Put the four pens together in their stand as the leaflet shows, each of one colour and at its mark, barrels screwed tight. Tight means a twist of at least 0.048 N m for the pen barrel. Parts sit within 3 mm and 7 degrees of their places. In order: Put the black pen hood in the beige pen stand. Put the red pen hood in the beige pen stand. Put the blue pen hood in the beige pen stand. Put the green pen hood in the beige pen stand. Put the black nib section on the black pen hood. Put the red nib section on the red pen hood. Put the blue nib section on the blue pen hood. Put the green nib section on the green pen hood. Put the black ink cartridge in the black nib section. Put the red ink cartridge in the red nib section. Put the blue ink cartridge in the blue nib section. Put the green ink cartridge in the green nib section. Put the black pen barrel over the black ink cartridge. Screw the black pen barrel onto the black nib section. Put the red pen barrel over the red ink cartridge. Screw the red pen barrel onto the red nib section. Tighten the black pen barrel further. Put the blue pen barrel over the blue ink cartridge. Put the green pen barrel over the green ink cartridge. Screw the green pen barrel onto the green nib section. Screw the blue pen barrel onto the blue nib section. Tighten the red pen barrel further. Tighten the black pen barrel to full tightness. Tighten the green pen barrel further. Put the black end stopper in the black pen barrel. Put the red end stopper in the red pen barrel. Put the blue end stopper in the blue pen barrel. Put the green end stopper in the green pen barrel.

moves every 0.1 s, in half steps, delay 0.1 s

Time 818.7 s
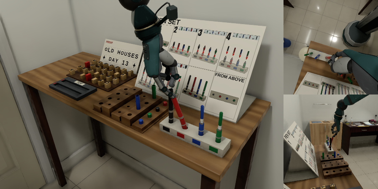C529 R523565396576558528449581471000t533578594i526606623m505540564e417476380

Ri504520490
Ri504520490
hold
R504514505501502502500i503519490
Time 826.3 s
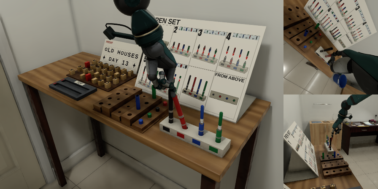C529 R508571378489591459573536558000t533578594i531618618m505540564e416475375

R481526489517556507500i502498501
R483526493518556509500i501496501
R483526497520556508500i500496502
R483526502520558508500i500496502
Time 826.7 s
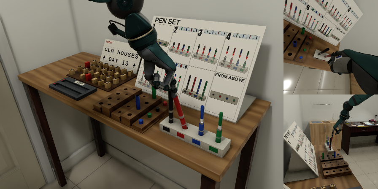C529 R504572382476595480591529530000t533578594i532616619m505540564e414473374

R486524503518552509500i500497501
R492522497512532510500i498495502
R496520491i498494502
Ri498496502
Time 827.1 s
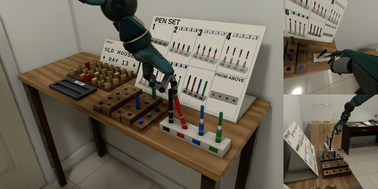C529 R502573385474596498596527507000t533578594i532615619m505540564e412472375

Ri497496502
hold
Ri496495503
Ri496494503
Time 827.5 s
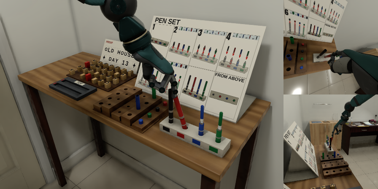C529 R502573385474596498596526507000t533578594i532614619m505540564e412472374

Ri495493503
R494520492501508511500i495491504
R492520502508526512500i495491504
R492520511517546512500i495491504
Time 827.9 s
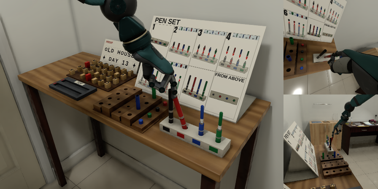C529 R502573385474596500596526504000t533578594i530612620m505540564e412472375

R493518517520556513500
R494518519522558514500
R494516519522558514500i496494502
R494516521521558512500
